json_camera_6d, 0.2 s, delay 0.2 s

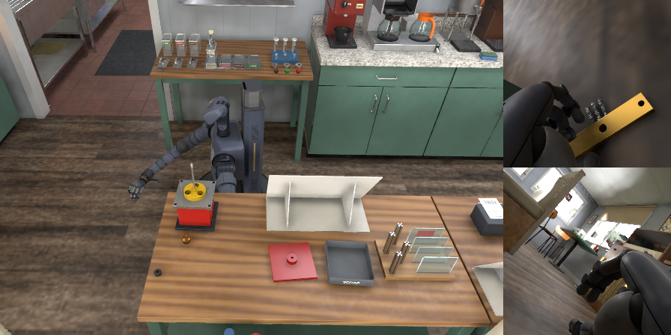R -758 205 2504, -29 94 -17, -13 -22 -97, 26, tips 15 26 124, 24 68 125, 7 67 125, -10 40 66, -21 40 59. L -283 636 2313, -1 75 66, 89 -29 35, 23, tips 16 -21 106, 17 -73 107, 6 -44 74, -10 -40 66, -21 -39 60. Base. Camera 2000, 1 -76 -65
{"right": {"position": [-0.758, 0.205, 2.504], "rotation": [0.947, 0.263, -0.183, -0.127, -0.216, -0.968], "gripper": 0.026, "thumb": [0.015, 0.026, 0.124], "index": [0.024, 0.068, 0.125], "middle": [0.007, 0.067, 0.125], "ring": [-0.010, 0.040, 0.066], "little": [-0.021, 0.040, 0.059]}, "left": {"position": [-0.283, 0.636, 2.313], "rotation": [-0.452, -0.589, 0.669, 0.892, -0.287, 0.350], "gripper": 0.023, "thumb": [0.016, -0.021, 0.106], "index": [0.017, -0.073, 0.107], "middle": [0.006, -0.044, 0.074], "ring": [-0.010, -0.040, 0.066], "little": [-0.021, -0.039, 0.060]}, "base": [0.000, 0.000, 0.000]}

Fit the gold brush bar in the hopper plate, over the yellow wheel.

{"right": {"position": [-0.758, 0.205, 2.504], "rotation": [0.947, 0.263, -0.183, -0.127, -0.216, -0.968], "gripper": 0.027, "thumb": [0.016, 0.026, 0.124], "index": [0.024, 0.068, 0.125], "middle": [0.007, 0.067, 0.125], "ring": [-0.010, 0.041, 0.065], "little": [-0.021, 0.040, 0.059]}, "left": {"position": [-0.283, 0.640, 2.315], "rotation": [-0.456, -0.587, 0.669, 0.890, -0.288, 0.354], "gripper": 0.023, "thumb": [0.016, -0.021, 0.106], "index": [0.017, -0.073, 0.107], "middle": [0.006, -0.044, 0.075], "ring": [-0.010, -0.040, 0.066], "little": [-0.021, -0.039, 0.060]}, "base": [0.000, 0.000, 0.001]}
